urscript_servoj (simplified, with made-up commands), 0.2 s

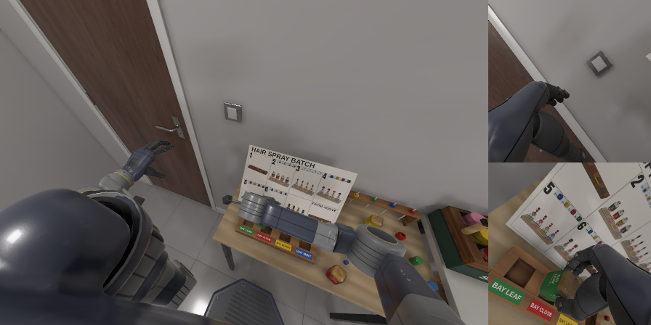R joints -5 52 -86 87 22 -101 84, 386 65 108, -13 -19 -97, 99 -1 -13, 36, tips 16 19 124, 23 70 126, 6 70 125, -10 43 56, -22 41 51. L joints 92 6 -15 114 77 -81 -58, 365 453 292, 71 1 -71, -71 -1 -71, 96, tips 15 12 123, 21 -106 124, 4 -106 125, -13 -107 122, -28 -104 102. Torso joints 731. Base. Camera 106 33 731, 62 26 -74, 39 -92 0
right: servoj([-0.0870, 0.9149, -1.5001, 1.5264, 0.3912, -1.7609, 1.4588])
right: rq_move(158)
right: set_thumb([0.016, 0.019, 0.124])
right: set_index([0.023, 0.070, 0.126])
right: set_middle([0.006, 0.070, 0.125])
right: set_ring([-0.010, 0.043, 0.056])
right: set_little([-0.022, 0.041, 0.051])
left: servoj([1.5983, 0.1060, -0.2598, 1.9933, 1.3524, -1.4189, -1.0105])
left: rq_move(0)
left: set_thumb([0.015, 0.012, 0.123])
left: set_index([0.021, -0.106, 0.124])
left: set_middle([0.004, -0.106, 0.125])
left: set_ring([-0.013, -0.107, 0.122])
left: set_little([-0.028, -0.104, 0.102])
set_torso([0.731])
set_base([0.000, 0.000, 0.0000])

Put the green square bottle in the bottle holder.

right: servoj([-0.2313, 0.9361, -1.4549, 1.3892, 0.4072, -1.6931, 1.4669])
right: rq_move(198)
right: set_thumb([0.017, 0.042, 0.119])
right: set_index([0.022, 0.058, 0.123])
right: set_middle([0.005, 0.059, 0.122])
left: servoj([1.5984, 0.1058, -0.2597, 1.9934, 1.3533, -1.4194, -1.0108])
